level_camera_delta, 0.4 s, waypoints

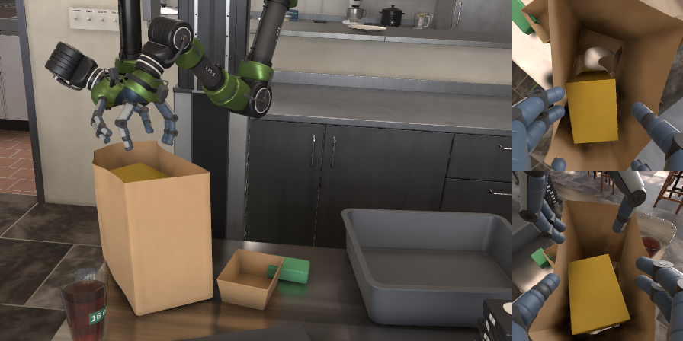R -279 378 1192, 48 60 -64, -80 -1 -60, 86, tips 0 -52 145, 12 51 147, -12 51 147. L -219 378 1130, 7 99 -9, -81 0 -59, 74, tips 0 46 145, 12 -45 147, -12 -45 147. Camera 722, 2 36 93, 100 -5 0

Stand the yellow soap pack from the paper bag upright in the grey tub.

R502554510509498506500t500500500i500501499m500501499 L485556503501496500500t500500500i500499500m500499500
